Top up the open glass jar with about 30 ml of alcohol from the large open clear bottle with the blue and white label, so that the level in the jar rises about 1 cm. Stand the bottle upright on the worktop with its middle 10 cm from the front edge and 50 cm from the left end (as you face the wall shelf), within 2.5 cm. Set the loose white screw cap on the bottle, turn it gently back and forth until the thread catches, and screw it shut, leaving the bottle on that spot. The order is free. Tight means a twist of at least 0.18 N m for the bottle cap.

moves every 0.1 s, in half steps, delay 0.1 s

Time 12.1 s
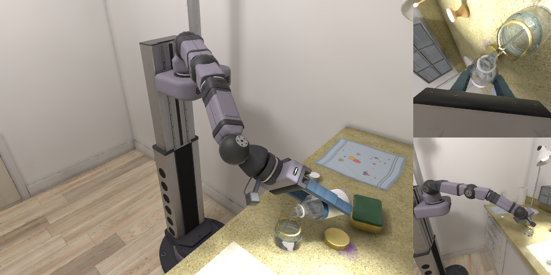C529 R569624367583553480471570565058e496561452

hold
hold
hold
hold
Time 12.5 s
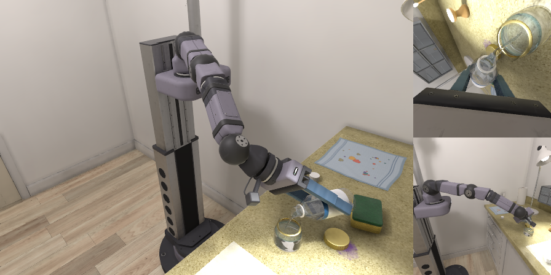C529 R569624367583553480471570565058e496561452

hold
hold
hold
hold
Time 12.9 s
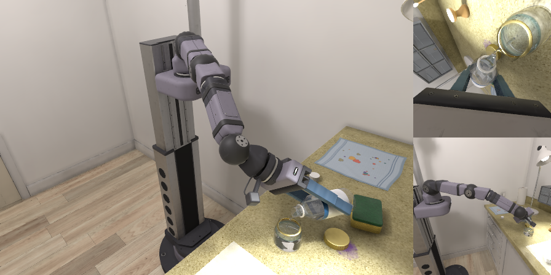C529 R569624367583553480471570565058e496561452

hold
hold
hold
R500500500500500502500
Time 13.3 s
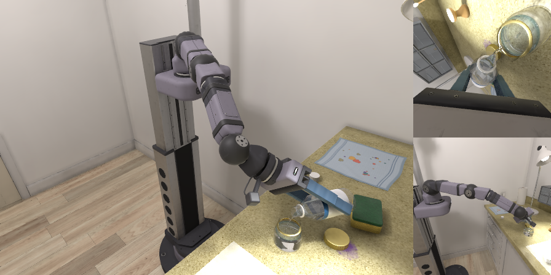C529 R569624367583553480471570565058e496561452

R498506502495500509500
R496514501491500521500
R492520499490500531500
R492520497489500535500
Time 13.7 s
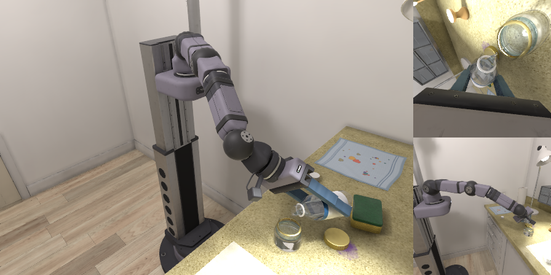C529 R569626367577560477464569562058e497556452

R492510499487498535500
R492500503487496537500
R493490507487494537500
R495490509487494537500
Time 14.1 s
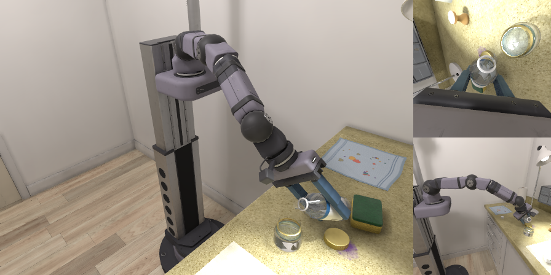C529 R567628367559576473445563555058e502548454

R492492515485494534500
R491496523485494534500
R489496533485494534500
R489498537483494534500
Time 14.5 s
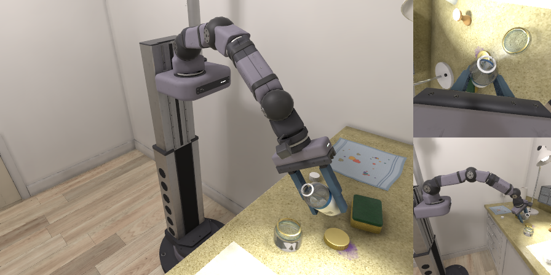C529 R565626371539585466428552546058e508537459

R489500539483492534500
R489500539483492534500
R487498539483494534500
R487496539483494534500
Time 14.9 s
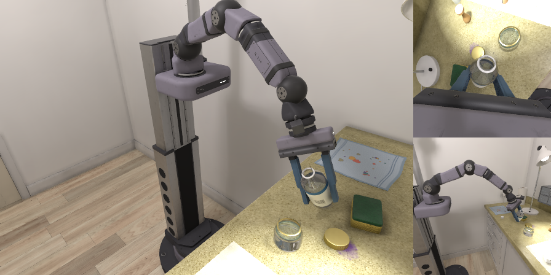C529 R563626379520588457414537536058e514527466

R489496537483492536500
R489496537483492534500
R487494535483494532500
R487494533484494530500
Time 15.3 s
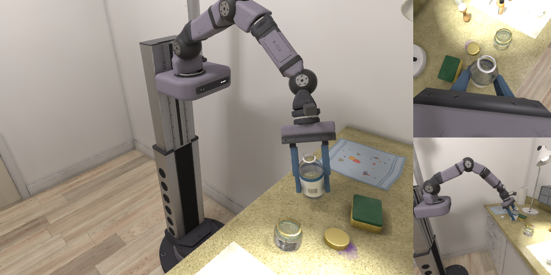C529 R562625388501585447406519527058e521522473

R492498527486496526500
R495504524489496523500
R496514518492496517500
R496524512495498509500
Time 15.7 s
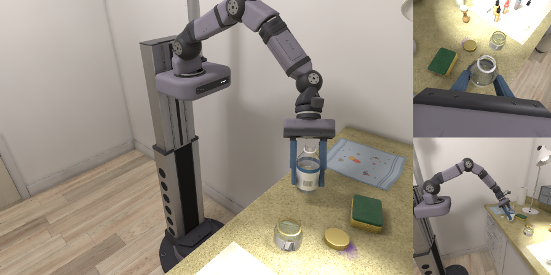C529 R560626393488578439403503523058e526521479

R497528506497500504500
R498524502
R500520500
R500516500
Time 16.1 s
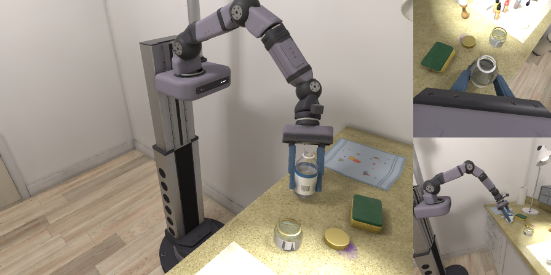C529 R560631394486577437402501522058e529525479

hold
R500502500
hold
hold
